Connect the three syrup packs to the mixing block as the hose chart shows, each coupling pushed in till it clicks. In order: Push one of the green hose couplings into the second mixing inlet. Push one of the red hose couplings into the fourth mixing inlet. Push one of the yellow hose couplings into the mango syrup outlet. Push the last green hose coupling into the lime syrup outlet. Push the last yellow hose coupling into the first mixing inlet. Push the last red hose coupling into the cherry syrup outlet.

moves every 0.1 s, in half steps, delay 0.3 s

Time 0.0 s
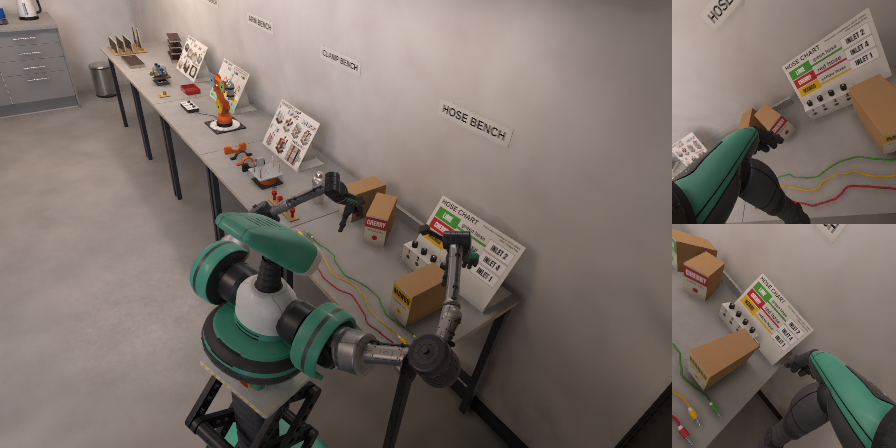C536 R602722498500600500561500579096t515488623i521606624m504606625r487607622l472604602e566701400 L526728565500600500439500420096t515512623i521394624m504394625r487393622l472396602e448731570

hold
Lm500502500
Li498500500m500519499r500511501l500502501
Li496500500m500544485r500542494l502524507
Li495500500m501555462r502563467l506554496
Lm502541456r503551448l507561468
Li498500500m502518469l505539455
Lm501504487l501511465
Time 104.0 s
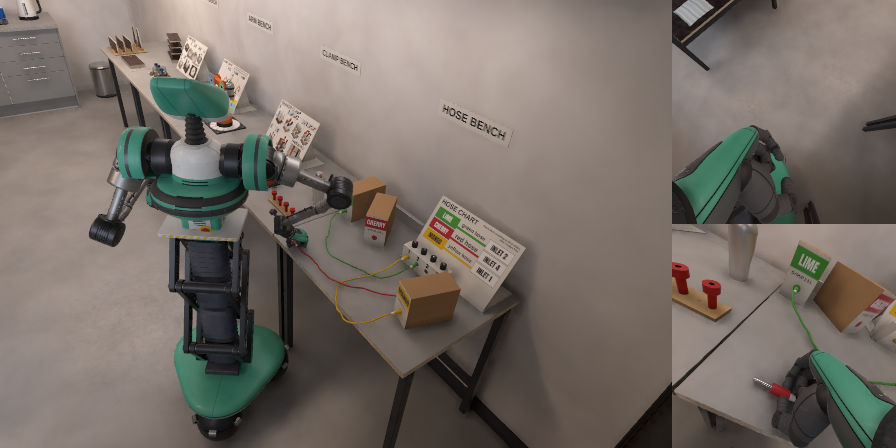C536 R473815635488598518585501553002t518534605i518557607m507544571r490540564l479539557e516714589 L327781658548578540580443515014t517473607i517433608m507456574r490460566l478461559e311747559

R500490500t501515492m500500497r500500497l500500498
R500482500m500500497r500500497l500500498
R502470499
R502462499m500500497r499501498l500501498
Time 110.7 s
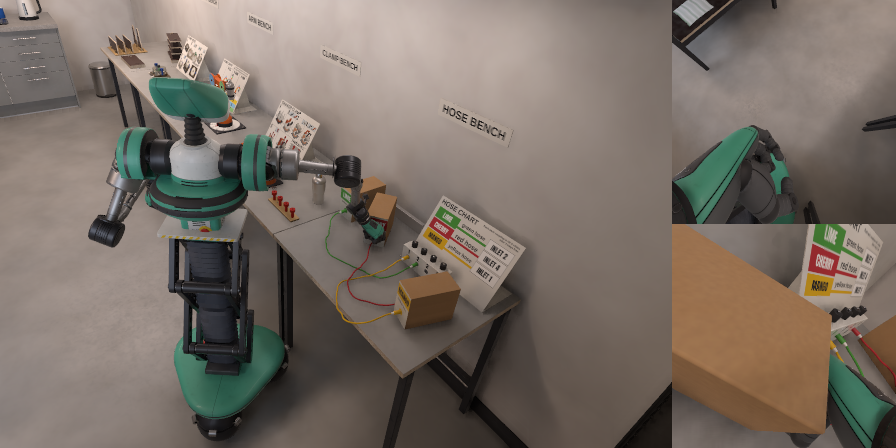C536 R560806638497598519595509469002t514535606i519557608m507545562r490543556l478541551e522690588 L326781657548578541580442515014t517473607i517433608m507456574r490460566l478461559e311747559

R498498501t499500500i500501500
R498490501t499499500
R497482499t499497500i500501499
R497474493i500501499
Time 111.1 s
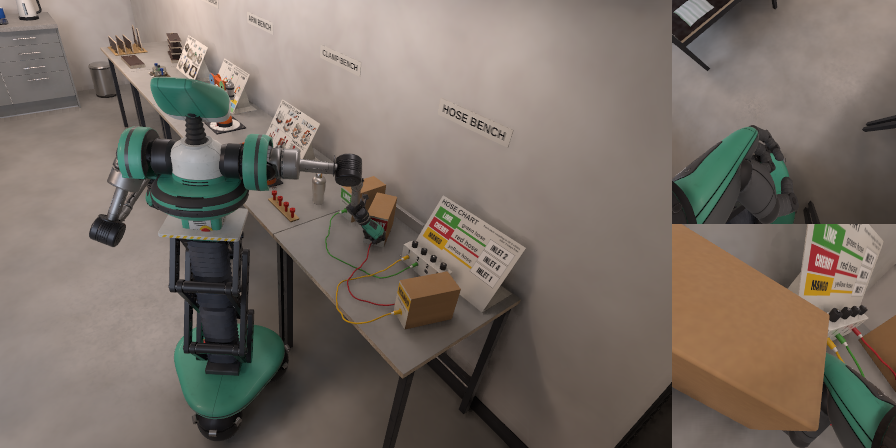C536 R560806638497598520595509469002t516534606i519558608m507545562r490543556l478541551e522689588 L327781658548578541580443515014t517473607i517433608m507456574r490460566l478461559e311747559

R496468489t500497500i500501499
R494464481500498500500t501493502i499508500m500499504r500499502l500499502
R491458471500494500500t502498500i499504500m500498507r500500504l500498505
R484444459500490500500t502494501i499507499m500498508r500498506l500499504
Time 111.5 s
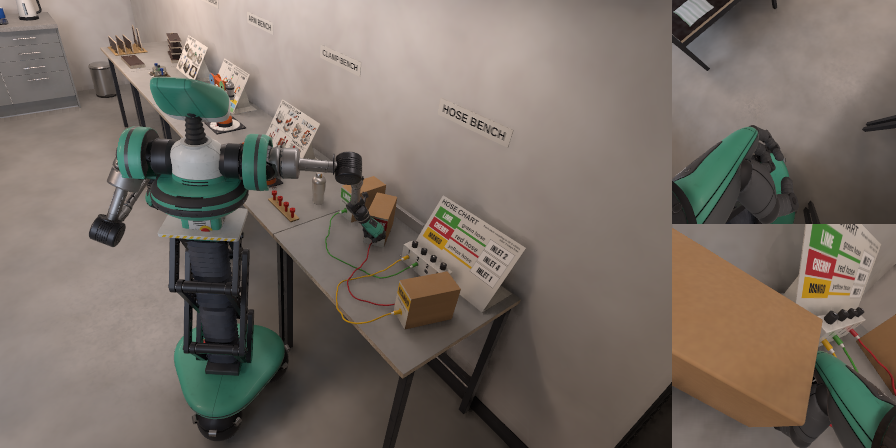C536 R559802637497598520595509469006t514532606i519560608m507545562r490543556l478541551e522686587 L327781657548578540580443515014t517473607i517433608m507456574r490460566l478461559e311747559

R473428450500486500500t501491500i498510499m499500506r500499503
R462420449500486500500t499488503i497515503m499501505r500497504l500500502
R452422450498484501500t498485511i498517512r500498503
R448424452499484503500t499485515i499516517r500499503
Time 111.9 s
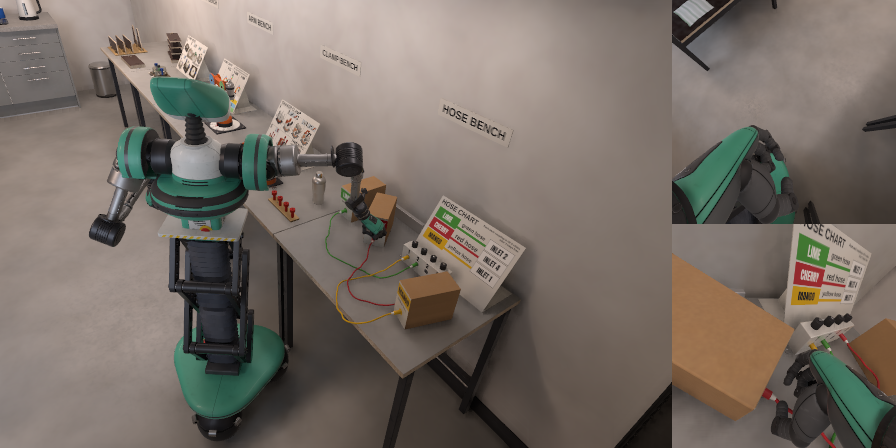C536 R557793631496598520596509473012t516527607i518566608m507543569r490542560l478540555e521674583 L327781658548578540580443515014t517473607i517433608m507456574r490460566l478461559e311747559

R449426454501484502500t502483513i500512512l500500502
R453432459501484502500t501489506i500506505r500501501e452428455
R457440463500486500500t501495502i500504501r500501501l501499502e451444449
R467454472500490500500t501498501e459460456
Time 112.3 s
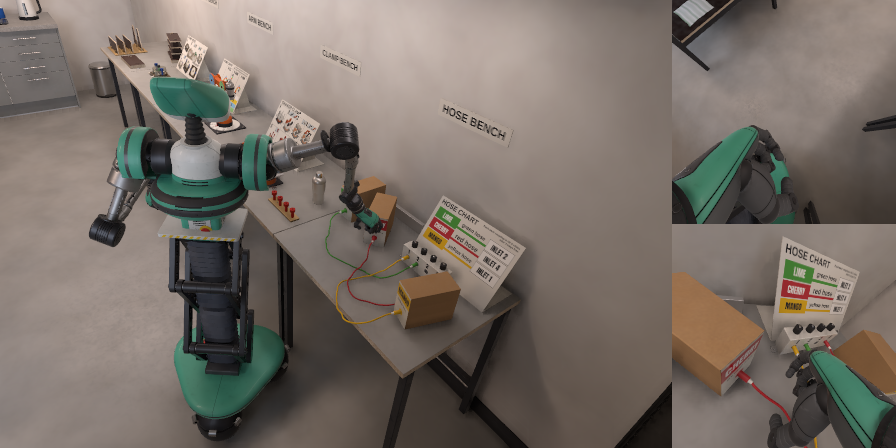C536 R548777621495598518598509484041t515510618i515587620m506544574r490539564l478540557e515654577 L327781657548578540580443515014t517473607i517433608m507456574r490460566l478461559e311747559

R477468481499492503500e468470474
R490484491499496503500t499499500e483482490
Re495494498
hold
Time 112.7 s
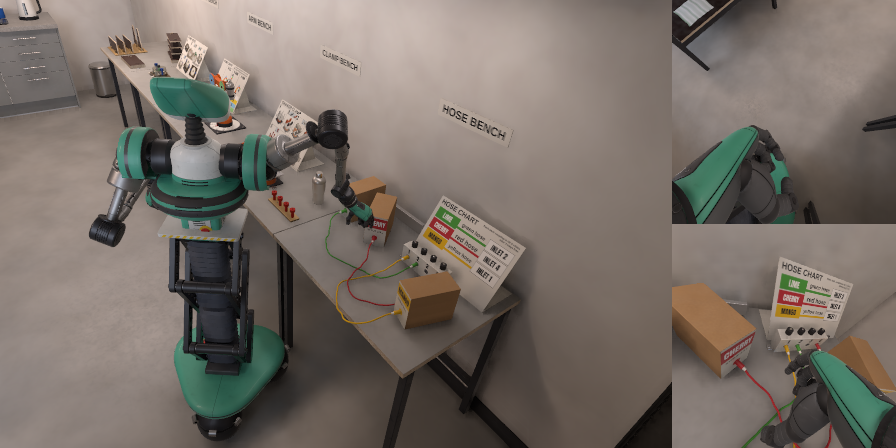C536 R539764613493598518599508493056t516499624i515595625m506544574r490540566l479539559e505642567 L327781657548578540580443515014t517473607i517433608m507456574r490460566l478461559e311747559

R502500499
hold
hold
hold
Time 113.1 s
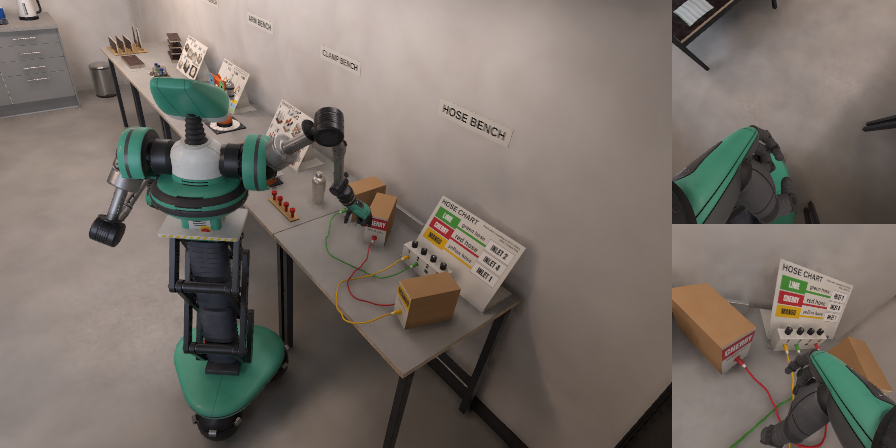C536 R538763612492598518599509495057t516498624i515596625m506544574r490540566l479539559e503640566 L327781658548578540580443515014t517473607i517433608m507456574r490460566l478461559e311747559

hold
hold
hold
hold
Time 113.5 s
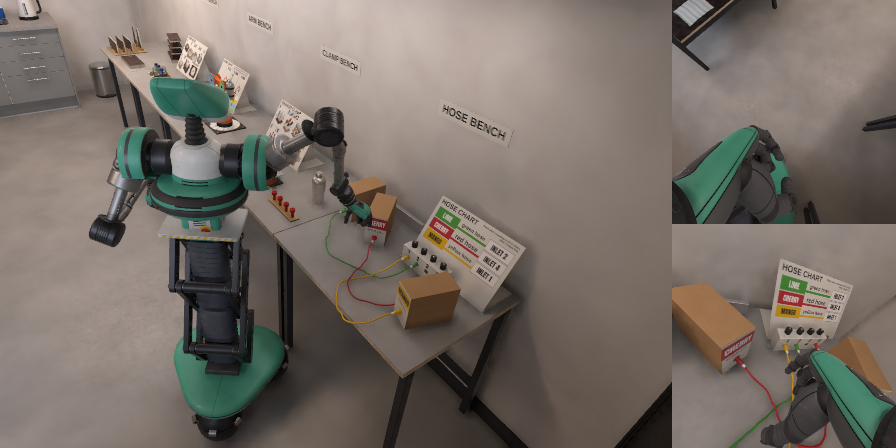C536 R538762612492598518599509495057t516498624i515596625m506544574r490540566l479539559e503640566 L327781657548578540580443515014t517473607i517433608m507456574r490460566l478461559e311747559

hold
hold
hold
hold
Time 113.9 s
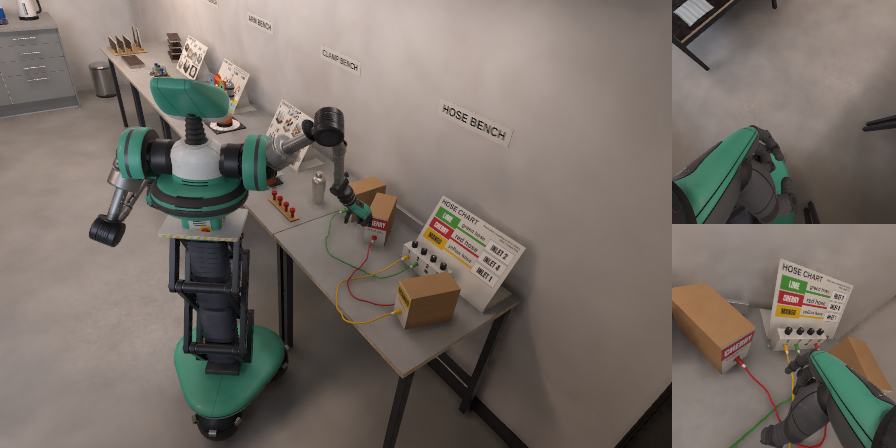C536 R538763612492598518599509495057t516498624i515596625m506544574r490540566l479539559e503640566 L327781658548578540580443515014t517473607i517433608m507456574r490460566l478461559e311747559

hold
hold
hold
hold
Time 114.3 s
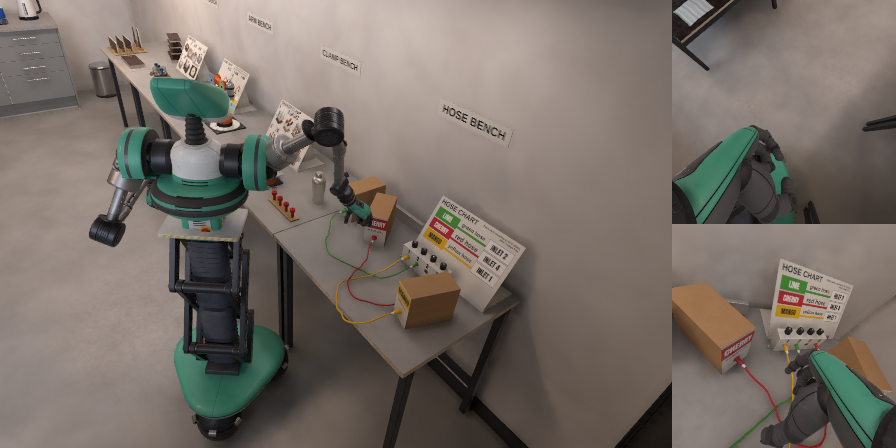C536 R538762612492598518599509495057t516498624i515596625m506544574r490540566l479539559e503640566 L327781657548578540580443515014t517473607i517433608m507456574r490460566l478461559e311747559

done
